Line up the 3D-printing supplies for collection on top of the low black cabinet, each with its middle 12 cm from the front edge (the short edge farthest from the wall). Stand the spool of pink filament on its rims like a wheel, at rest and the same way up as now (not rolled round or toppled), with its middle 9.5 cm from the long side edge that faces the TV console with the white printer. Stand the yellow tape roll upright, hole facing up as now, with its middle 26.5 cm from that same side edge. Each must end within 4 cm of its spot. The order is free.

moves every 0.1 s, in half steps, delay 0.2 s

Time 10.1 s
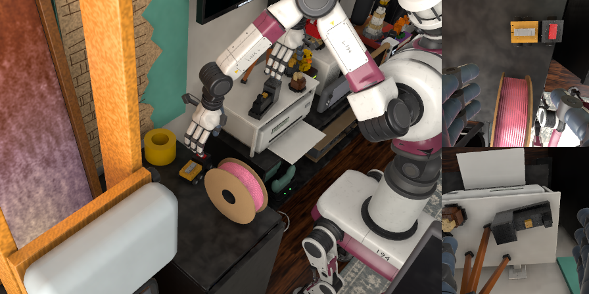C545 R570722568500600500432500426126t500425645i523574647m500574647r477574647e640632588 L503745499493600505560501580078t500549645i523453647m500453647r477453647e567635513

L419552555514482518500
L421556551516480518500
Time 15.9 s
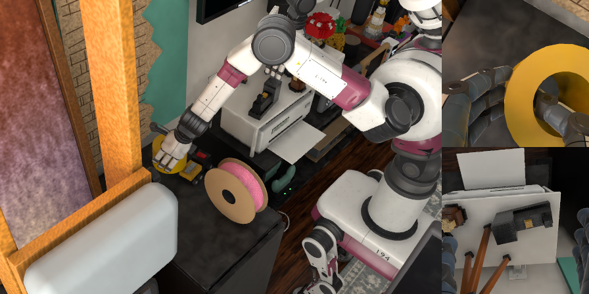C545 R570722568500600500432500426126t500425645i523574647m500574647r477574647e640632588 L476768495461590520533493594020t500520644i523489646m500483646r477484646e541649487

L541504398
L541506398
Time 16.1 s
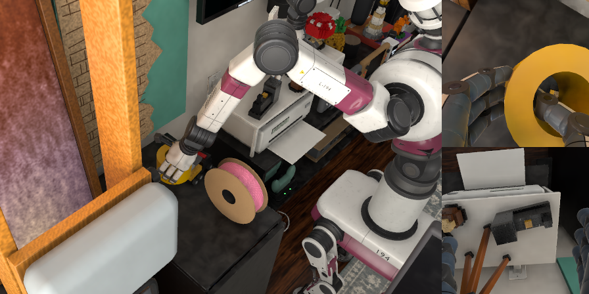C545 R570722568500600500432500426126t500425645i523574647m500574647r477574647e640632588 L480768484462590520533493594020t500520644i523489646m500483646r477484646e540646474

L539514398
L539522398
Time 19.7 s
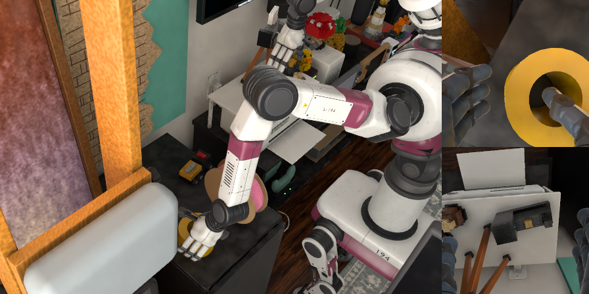C545 R570722568500600500432500426126t500425645i523574647m500574647r477574647e640632588 L499783435462590520533493594066t500543645i523462647m500459647r477460647e537656448

L500416500e521446563
L500428500t500506499i500490499m500492499r500491499e520456555
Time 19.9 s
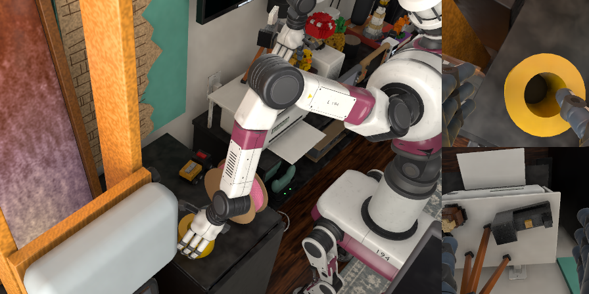C545 R570722568500600500432500426126t500425645i523574647m500574647r477574647e640632588 L499775436462590520533493594100t500560646i523444648m500442647r477442648e539650451

L500448500t500505499r500494499e515470538
L500466500e509484529
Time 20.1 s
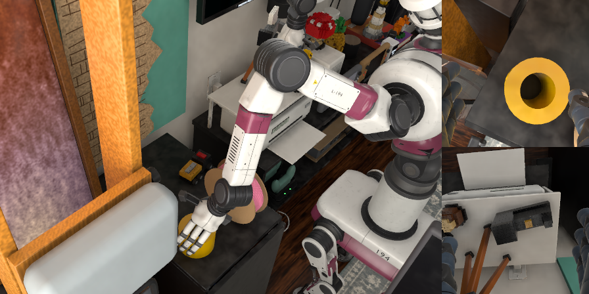C545 R570722568500600500432500426126t500425645i523574647m500574647r477574647e640632588 L499766436462590520533493594123t500571646i523432647m500431647r477432647e542644457

L500484500t500503499e502496518
Lt500501500e501498508
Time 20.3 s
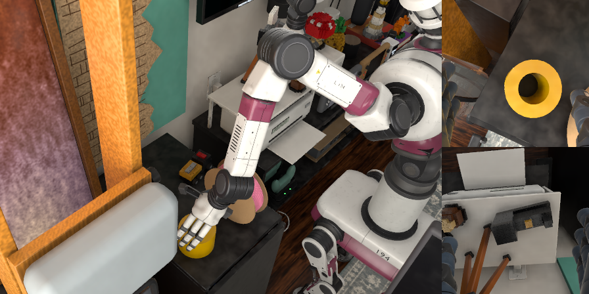C545 R570722568500600500432500426126t500425645i523574647m500574647r477574647e640632588 L499760435462590520533493594126t500573646i523427647m500427647r477427647e543640461

hold
hold
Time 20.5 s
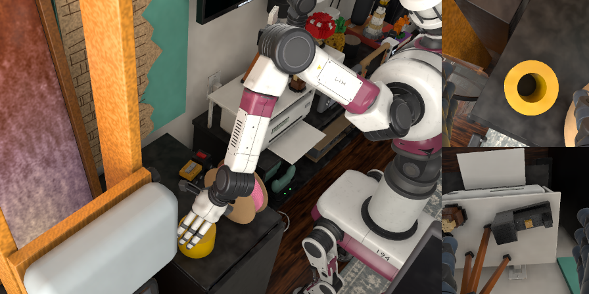C545 R570722568500600500432500426126t500425645i523574647m500574647r477574647e640632588 L499758436462590520533493594126t500576645i523426647m500426646r477426646e544639463

L500498500
hold
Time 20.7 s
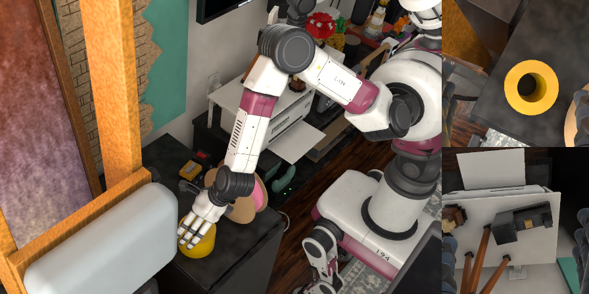C545 R570722568500600500432500426126t500425645i523574647m500574647r477574647e640632588 L499758435462590520533493594126t500576645i523426647m500426646r477426646e544640464

hold
hold
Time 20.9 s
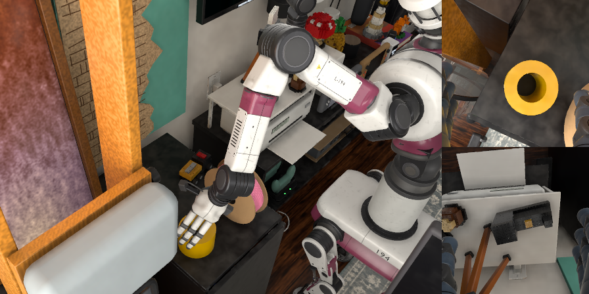C545 R570722568500600500432500426126t500425645i523574647m500574647r477574647e640632588 L499758435462590520533493594126t500576645i523426647m500426646r477426646e544639464

hold
hold
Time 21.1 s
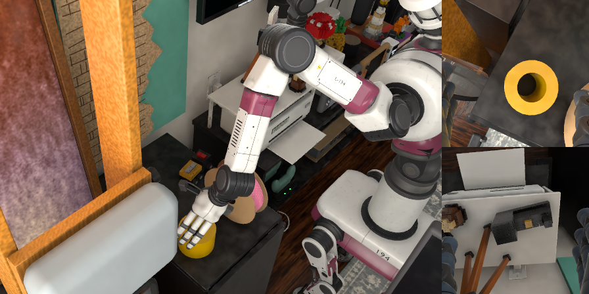C545 R570722568500600500432500426126t500425645i523574647m500574647r477574647e640632588 L499758435462590520533493594126t500576645i523426647m500426646r477426646e544639464

hold
hold
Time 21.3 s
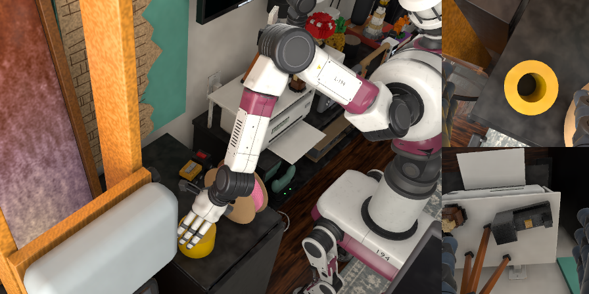C545 R570722568500600500432500426126t500425645i523574647m500574647r477574647e640632588 L499758435462590520533493594126t500576645i523426647m500426646r477426646e544639464

hold
hold
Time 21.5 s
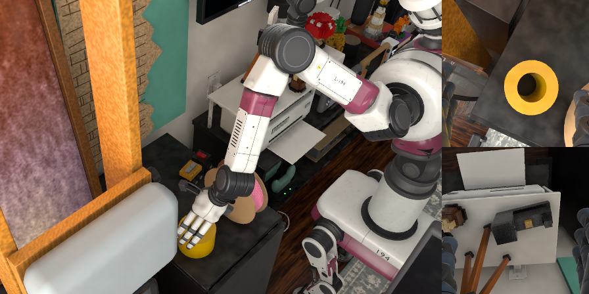C545 R570722568500600500432500426126t500425645i523574647m500574647r477574647e640632588 L499758435462590520533493594126t500576645i523426647m500426646r477426646e544639464

hold
hold
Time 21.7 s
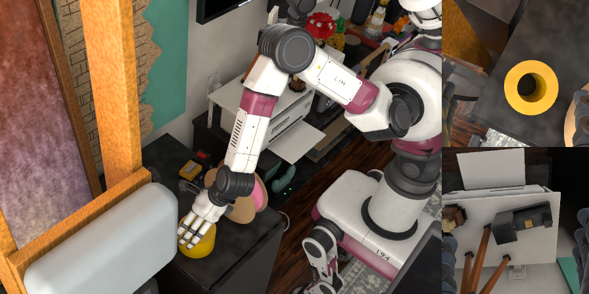C545 R570722568500600500432500426126t500425645i523574647m500574647r477574647e640632588 L499758435462590520533493594126t500576645i523426647m500426646r477426646e544639464

done
